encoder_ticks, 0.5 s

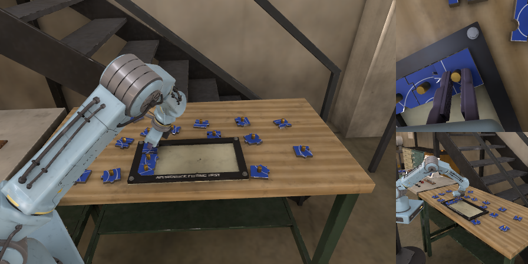R joints 11 50 41 94 -21 61 60, 543 212 40, -28 38 -88, 80 60 0, 13. Torso joints 521. Base. Camera 178 -485 594, 54 63 -56, 75 -66 -3
2171,2622,2513,3115,1808,2746,2732,13,521,0,0,2048

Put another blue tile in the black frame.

2168,2628,2509,3118,1810,2734,2735,0,521,0,0,2048
